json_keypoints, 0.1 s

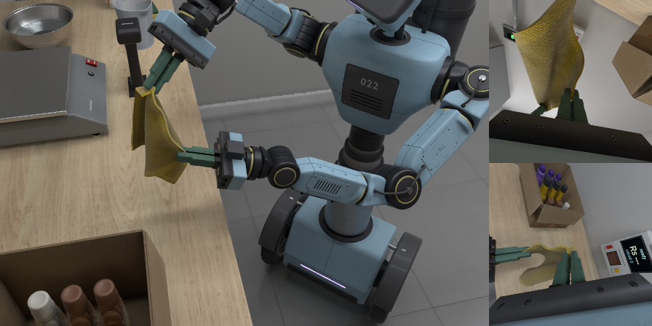R 619 -250 490, 79 -13 -59, 45 -53 72, 5. L 627 -191 355, 63 -72 30, 78 61 -16, 3. Camera 1127 262 981, -61 -38 -70, -54 84 1
{"right": {"points": [523.8, -233.6, 560.9, 613.5, -243.1, 480.8, 624.5, -256.2, 498.5]}, "left": {"points": [552.3, -105.1, 318.9, 636.3, -184.4, 353.1, 618.7, -198.3, 356.7]}}

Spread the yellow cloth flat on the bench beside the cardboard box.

{"right": {"points": [524.4, -253.6, 559.3, 609.1, -263.7, 474.1, 620.6, -276.9, 490.4]}, "left": {"points": [535.8, -116.4, 335.3, 620.7, -199.9, 353.0, 605.5, -212.0, 358.0]}}
